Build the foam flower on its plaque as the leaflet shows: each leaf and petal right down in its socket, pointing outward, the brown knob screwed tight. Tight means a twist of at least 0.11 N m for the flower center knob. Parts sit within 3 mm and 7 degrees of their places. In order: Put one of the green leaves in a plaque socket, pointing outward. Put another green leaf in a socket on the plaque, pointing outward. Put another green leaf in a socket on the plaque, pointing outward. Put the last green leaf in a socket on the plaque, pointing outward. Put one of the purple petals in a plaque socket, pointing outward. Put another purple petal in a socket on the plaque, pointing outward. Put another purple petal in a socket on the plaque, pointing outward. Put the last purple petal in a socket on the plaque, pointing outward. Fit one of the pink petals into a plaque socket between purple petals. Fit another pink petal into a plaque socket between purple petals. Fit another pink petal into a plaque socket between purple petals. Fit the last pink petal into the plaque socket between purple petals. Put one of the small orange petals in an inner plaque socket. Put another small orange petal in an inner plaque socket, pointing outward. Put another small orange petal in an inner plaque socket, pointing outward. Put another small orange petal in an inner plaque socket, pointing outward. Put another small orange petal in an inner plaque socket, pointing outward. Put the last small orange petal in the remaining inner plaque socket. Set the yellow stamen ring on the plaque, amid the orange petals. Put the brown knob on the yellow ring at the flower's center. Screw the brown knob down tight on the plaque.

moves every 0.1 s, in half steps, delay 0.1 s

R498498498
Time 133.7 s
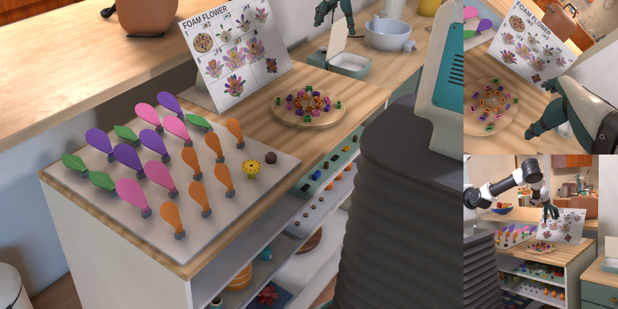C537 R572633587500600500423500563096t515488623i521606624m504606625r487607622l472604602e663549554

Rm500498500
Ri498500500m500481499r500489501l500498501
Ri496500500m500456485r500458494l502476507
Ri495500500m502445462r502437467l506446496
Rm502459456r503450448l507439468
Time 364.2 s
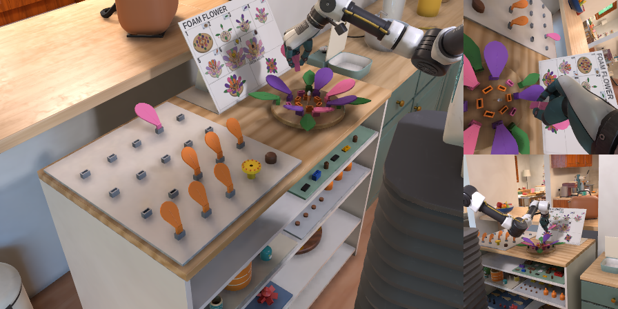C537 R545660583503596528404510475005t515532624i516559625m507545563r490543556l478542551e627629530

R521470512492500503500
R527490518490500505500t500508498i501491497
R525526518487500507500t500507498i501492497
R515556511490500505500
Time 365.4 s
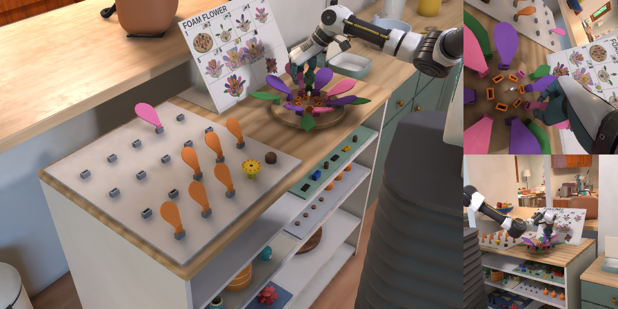C537 R550677587499598519403504474005t515532624i516558625m507545563r490543556l478542551e628630529

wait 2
R500502498500504498500
R498510498502506494500
R498512498
R498506498
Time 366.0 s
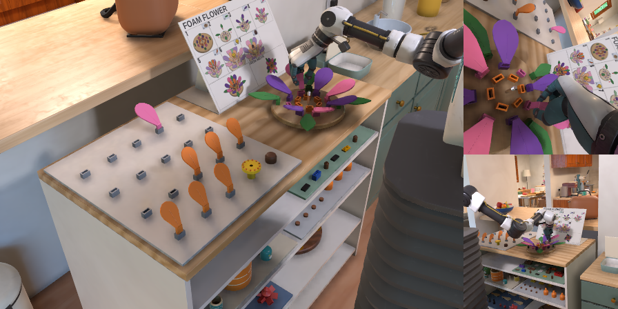C537 R550678587501598519403506477005t515532624i516558625m507545563r490543556l478542551e627630528

R500502498500502500500
R500502498
R500502496504500502500t501508497i501493498
R502502496509500507500
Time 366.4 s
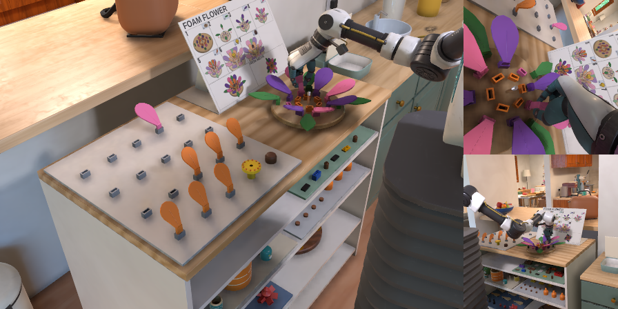C537 R550680587502598519403507478005t515532624i516558625m507545563r490543556l478542551e626631527

R504500494515502511500
R509500493519502516500
R509502489521500518500
R509502489519500518500t502509498i502491497
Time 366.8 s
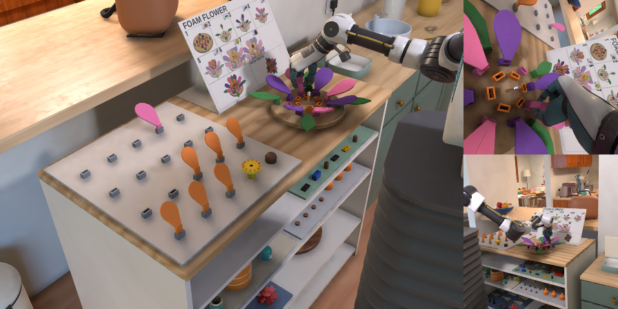C537 R550680587496596528402502479005t515532623i516559625m507545563r490543556l478542551e634632526

R507500493513500511500t502511497i502489496
R504498496t502513497i502487496
Rt501514496i502485495
Rt501516495i503483494
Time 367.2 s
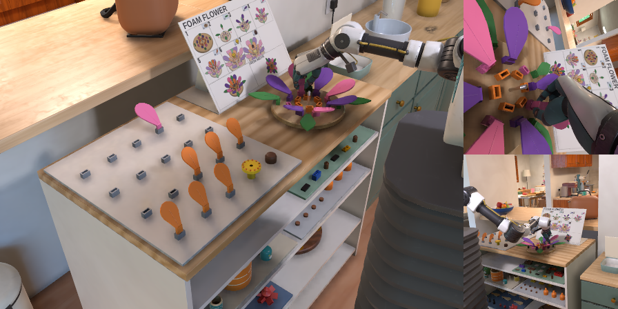C537 R551681586488592537402496479004t516533624i516559625m507545563r490543556l478542551e642632525

Rt501510497i502488496l500500499
Rt501506498i501492497
Rt501507498i501491497
Rt501506498i501491497
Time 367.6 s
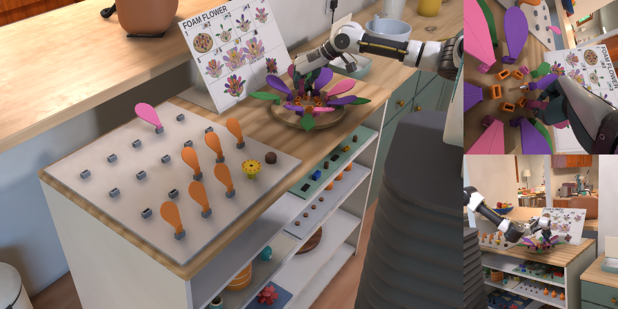C537 R551681586488592537402496479004t516533624i516559626m507545563r490543556l478542551e642632525

hold
R500500496502500502500t500509497i501489496
R500504496506500502500t501511497i502487496
R502506496506500502500t501513496i502485495
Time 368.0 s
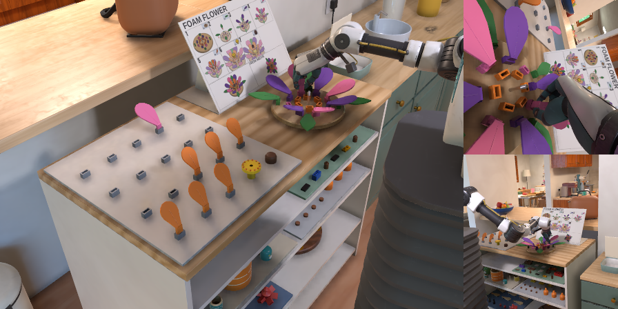C537 R551681586488592537402495479004t516533624i516559625m507545563r490543556l478542550e642632525

R500506496504500502500t501508498i501491497
R500504498t501506499i501492498
R500504498t501508498i502490497
R500502498t501507498i501492497
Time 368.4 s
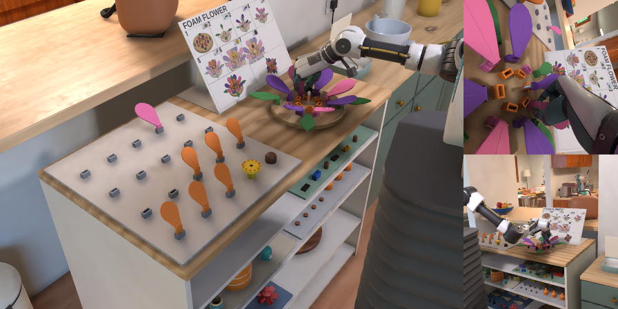C537 R551683586486591539403494478004t515533624i516559625m507545563r490543556l478542550e643633524

hold
Rt501509498i501490497
Rt502511497i502488496
Rt502512496i502486495
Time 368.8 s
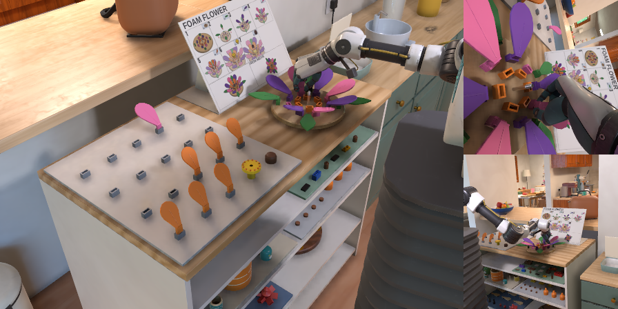C537 R551683586486591540403494478004t515533624i516559625m507545563r490543556l478542550e643633523

Rt502514495i503484494
Rt502516495i503483494
Rt501512496i502486495
Rt501504499i501495499
